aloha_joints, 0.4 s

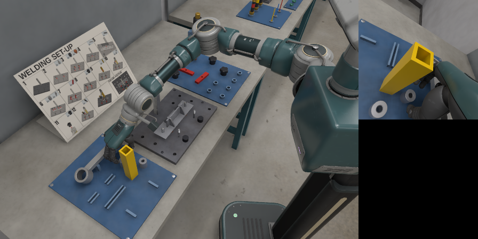R joints 83 37 -100 87 78 -39 12, 619 -47 62, -1 0 -100, 73 68 -1, 42, tips 15 18 124, 24 75 126, 6 75 125, -10 40 66, -21 39 59. Torso joints 684. Base. Camera 399 471 860, 3 -65 -76, -100 -6 1
[1.454, 0.650, -1.752, 1.519, 1.367, -0.682, 0.207, 0.44, 0.015, 0.018, 0.124, 0.024, 0.075, 0.126, 0.006, 0.075, 0.125, -0.010, 0.040, 0.066, -0.021, 0.039, 0.059, 0.684, 0.000, 0.000, 0.000]

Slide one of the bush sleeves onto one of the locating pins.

[1.439, 0.637, -1.752, 1.500, 1.353, -0.667, 0.207, 0.43, 0.015, 0.018, 0.124, 0.024, 0.075, 0.126, 0.006, 0.075, 0.125, -0.010, 0.040, 0.066, -0.021, 0.039, 0.059, 0.684, 0.000, 0.000, 0.000]
